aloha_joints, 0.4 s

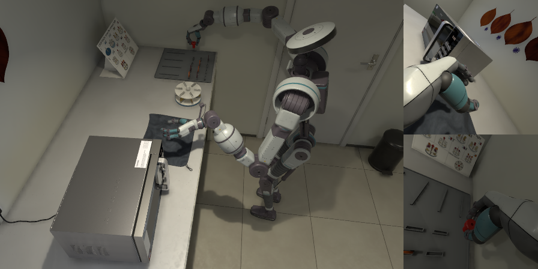R joints 114 51 -114 64 92 -44 18, 902 -500 117, 0 0 -100, 100 -3 0, 30, tips 22 32 153, 33 82 154, 9 83 154. L joints 21 12 16 131 -19 -69 101, 647 481 191, 97 0 -26, 0 -100 0, 56, tips 21 -20 153, 34 -96 154, 9 -96 154. Torso joints 539. Base. Camera 40 1543 1439, 24 -64 -73, -93 -37 2
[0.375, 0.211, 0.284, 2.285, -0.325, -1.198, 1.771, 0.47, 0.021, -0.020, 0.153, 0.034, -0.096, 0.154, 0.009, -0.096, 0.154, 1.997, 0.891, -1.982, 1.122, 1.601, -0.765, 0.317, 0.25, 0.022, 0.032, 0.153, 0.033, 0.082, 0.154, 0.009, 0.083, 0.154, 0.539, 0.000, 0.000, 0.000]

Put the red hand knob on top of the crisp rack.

[0.379, 0.213, 0.286, 2.288, -0.322, -1.202, 1.770, 0.47, 0.022, -0.020, 0.153, 0.034, -0.097, 0.154, 0.009, -0.096, 0.154, 1.983, 0.912, -1.899, 1.165, 1.790, -0.795, -0.070, 0.13, 0.023, 0.044, 0.150, 0.033, 0.077, 0.153, 0.008, 0.077, 0.152, 0.538, 0.000, 0.000, 0.000]
